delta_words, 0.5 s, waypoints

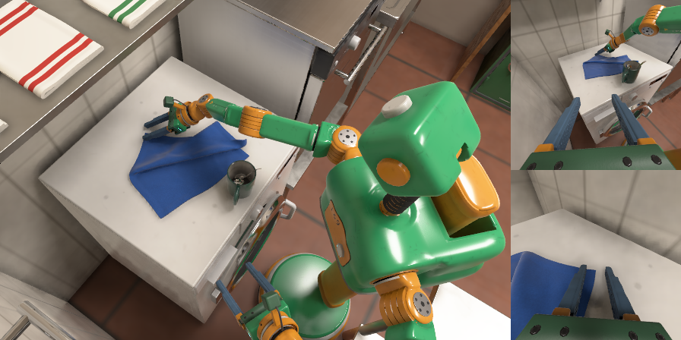R -253 971 652, -83 56 -4, -4 1 100, 35. L 24 782 172, -46 53 71, 84 1 54, 60. Camera 1837, 7 88 48, 100 -8 0

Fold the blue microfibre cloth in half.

R down 4 near 15 tipright 1 close 32 L left 2 away 1 tipaway 0
